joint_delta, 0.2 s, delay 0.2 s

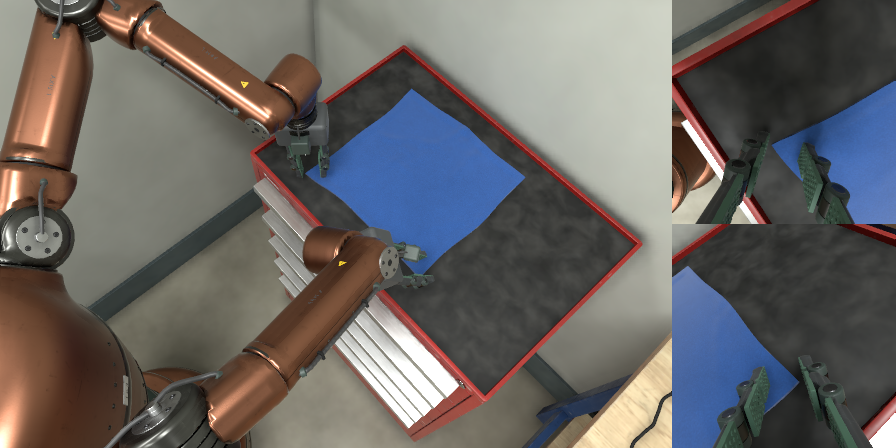R joints 118 -8 -116 40 -71 42 60, 671 333 188, 60 24 -76, 30 -95 -7, 37. L joints 47 110 -52 121 101 -70 -60, 446 538 188, 7 0 -100, 100 4 7, 36. Torso joints 393. Camera 539 -53 1177, -3 43 -90, 100 7 0

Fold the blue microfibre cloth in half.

R494493500490500501496500 L497493498496495501501500
